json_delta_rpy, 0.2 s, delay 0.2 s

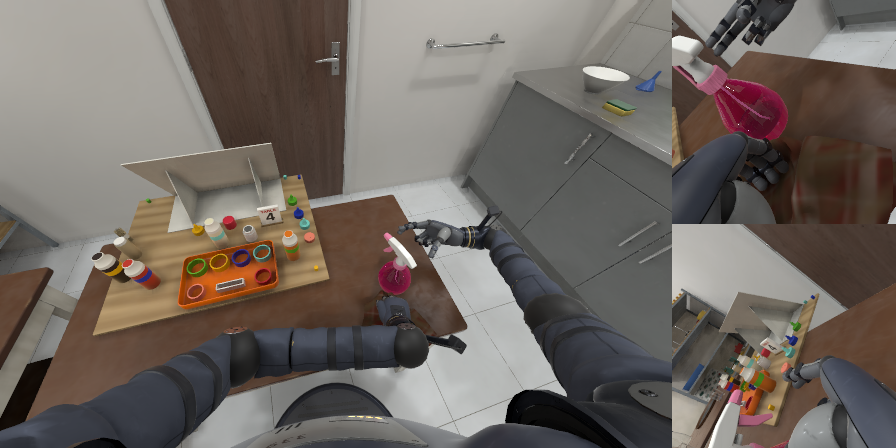R 509 -270 133, -44 90 -1, 89 43 -16, 96, tips 15 -12 123, 24 106 124, 6 107 125, -10 40 66, -21 39 59. L 326 -184 18, -1 0 -100, -98 20 1, 59, tips 15 -8 123, 21 -84 125, 4 -80 125, -13 -79 121, -28 -81 109. Base. Camera 126 -7 700, 63 -6 -77, -9 -100 0

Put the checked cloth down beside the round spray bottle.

{"left": {"position": {"x": -0.3, "y": 3.6, "z": 26.4}, "grip": 0.41, "thumb": {"thumb_x": -2.1, "thumb_y": 22.1, "thumb_z": 3.8}, "index": {"index_x": 0.0, "index_y": -8.9, "index_z": 0.6}, "middle": {"middle_x": 0.0, "middle_y": -3.2, "middle_z": 0.8}, "ring": {"ring_x": 0.0, "ring_y": -2.3, "ring_z": 0.0}, "little": {"little_x": 0.0, "little_y": -2.3, "little_z": 0.0}}}
